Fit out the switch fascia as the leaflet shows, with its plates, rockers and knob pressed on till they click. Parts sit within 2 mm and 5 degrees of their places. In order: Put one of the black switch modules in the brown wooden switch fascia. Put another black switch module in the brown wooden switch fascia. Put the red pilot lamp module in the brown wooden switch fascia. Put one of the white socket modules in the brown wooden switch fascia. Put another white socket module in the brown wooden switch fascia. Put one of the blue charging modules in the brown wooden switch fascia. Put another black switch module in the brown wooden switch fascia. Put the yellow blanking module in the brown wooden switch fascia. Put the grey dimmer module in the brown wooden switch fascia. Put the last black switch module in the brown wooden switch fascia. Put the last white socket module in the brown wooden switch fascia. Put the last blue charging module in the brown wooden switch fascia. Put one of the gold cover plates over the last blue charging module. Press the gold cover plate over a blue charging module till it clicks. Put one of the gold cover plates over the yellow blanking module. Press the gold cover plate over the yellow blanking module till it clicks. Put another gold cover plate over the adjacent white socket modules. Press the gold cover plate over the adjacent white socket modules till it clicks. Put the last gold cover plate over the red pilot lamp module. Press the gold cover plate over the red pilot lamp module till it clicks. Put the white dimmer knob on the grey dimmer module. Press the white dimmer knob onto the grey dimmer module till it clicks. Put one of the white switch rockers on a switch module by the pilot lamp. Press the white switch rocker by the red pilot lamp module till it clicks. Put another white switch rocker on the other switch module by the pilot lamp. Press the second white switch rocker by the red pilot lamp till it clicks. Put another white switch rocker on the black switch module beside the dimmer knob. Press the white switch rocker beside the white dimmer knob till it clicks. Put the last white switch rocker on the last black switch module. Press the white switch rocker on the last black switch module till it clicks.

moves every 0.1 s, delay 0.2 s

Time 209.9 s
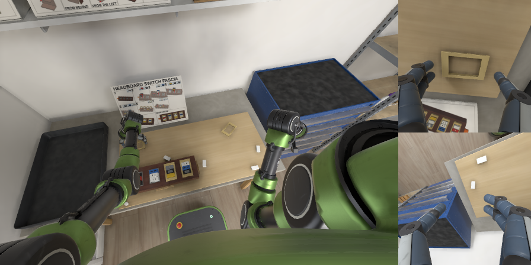C559 R593658335514597520401514502070t500456646i512543647m488543647e549656256 L401717362500600500404500473112t500565646i512436646m488436647e433639284 E486559

L501510499
L500511499
L500512498
L500509498
hold
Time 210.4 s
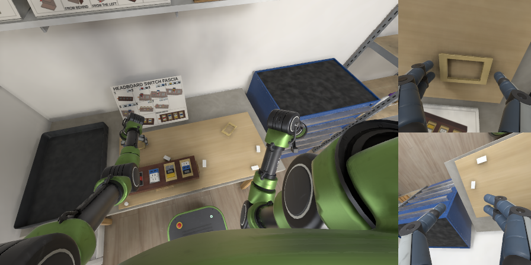C559 R593658335514597520401514502070t500456646i512543647m488543647e549656256 L401721362500600499404500473112t500565646i512436646m488436647e432638286 E486559

L500501499
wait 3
Lt500496500i500506500m500505500
hold
Lt500496500i500506500
Lt500496500i500506500m500506500
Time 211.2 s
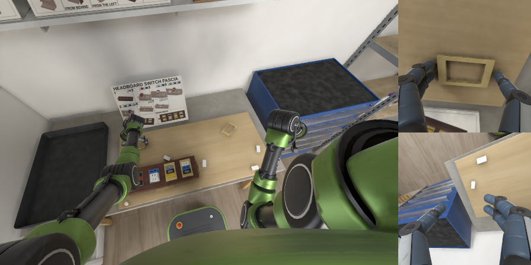C559 R593658335514597520401514502070t500456646i512543647m488543647e549656256 L401723362500600500404500473108t500563646i512439646m488437646e432637287 E486559

Lt500496499i500506500m500506500
Lt500496499i500506500m500506500
Lt500501500i500502501m500506501
Lt500501501m500506501
L500499499m500506501
L500493499i500501500m500506500
L500483499500501500500m500501500
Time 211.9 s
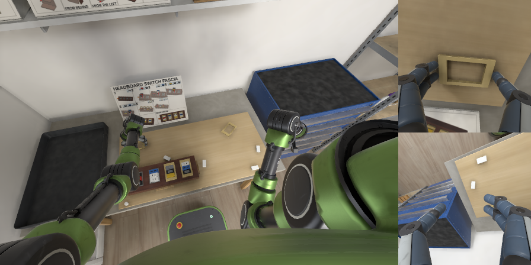C559 R593658335514597520401514502070t500456646i512543647m488543647e549656256 L401723362500600500404500473099t500560645i512444647m488445646e432637287 E486559

L501469498500507500500t500495500i500503500m500502500
R500499498 L503458494500515500500t500492501i500504501m500503501
L510457485500522500500t500493501
L517463475500528500500i500505501m500506501
L526476463500535500500
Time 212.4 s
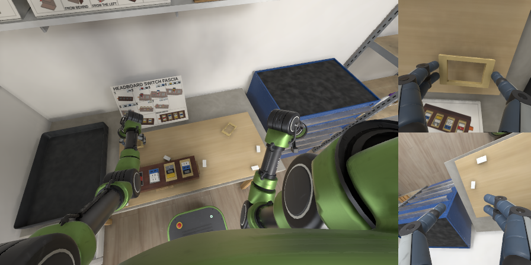C559 R593658335514597520401514502070t500456646i512543647m488543647e549656256 L402713361500600500401500483096t500559646i512446647m488445647e433641281 E486559

L532487455500540500500i500505500
L535495451500544500500m500506500
L536498450500546500500
L536499449500547500500
L536499449501548500500
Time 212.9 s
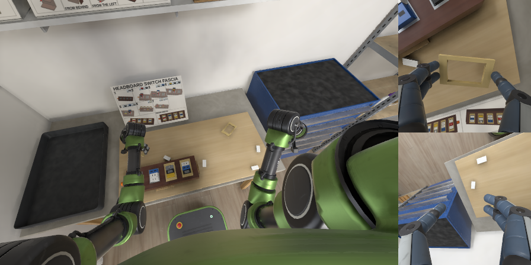C559 R593658335514597520401514502070t500456646i512543647m488543647e549656256 L413705345500600499407500536096t500559646i512446647m488446647e439652256 E486559

L537499448501547499500
L538500447501545499500
L537501449500540499500
L533503454500533499500
L525508466500523499500
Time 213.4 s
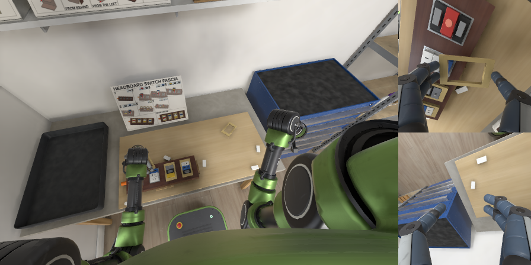C559 R593658335514597520401514502070t500456646i512543647m488543647e549656256 L429705324500600500451500587096t500559646i512446647m488446647e442655225 E486559

L516512477500513499500
L508510488500506499500
hold
hold
hold
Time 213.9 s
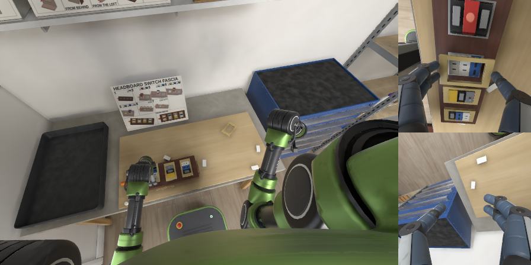C559 R593658335514597520401514502070t500456646i512543647m488543647e549656257 L437708312500600500476500597096t500559646i512446647m488446647e442653209 E486559

L500500499500500500500
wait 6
L499501499499500503500
L499503499498501506500
L500505499497501507500
L500506499
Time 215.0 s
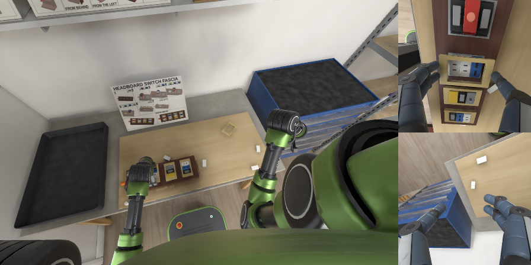C559 R593658335514597520401514502070t500456646i512543647m488543647e549656257 L437709312499600499476500597096t500559646i512446647m488446647e442653209 E486559

L500506499
L500507499
L500508499
L500508499
hold
